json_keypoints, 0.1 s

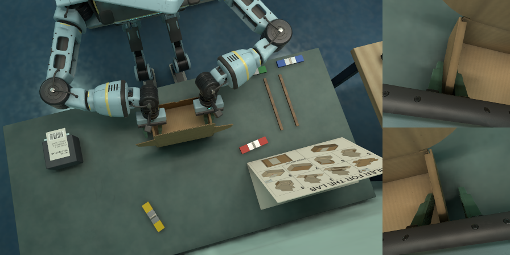R 554 -114 825, 44 -14 -89, -8 -99 12, 46. L 562 123 823, 44 -3 -90, -5 -100 1, 13. Base. Camera 805 -29 1986, -20 6 -98, 26 97 1
{"right": {"points": [500.9, -96.9, 931.1, 556.1, -81.1, 820.7, 551.0, -146.6, 828.6]}, "left": {"points": [508.5, 127.1, 930.8, 560.7, 106.7, 823.4, 562.4, 139.7, 823.0]}, "base": [0.0, 0.0, 0.000]}

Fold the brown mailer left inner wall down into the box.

{"right": {"points": [500.8, -98.4, 926.3, 556.6, -82.5, 816.2, 551.7, -148.0, 824.2]}, "left": {"points": [509.5, 127.9, 916.4, 561.6, 90.6, 809.7, 565.3, 156.3, 808.9]}, "base": [0.0, 0.1, 0.000]}
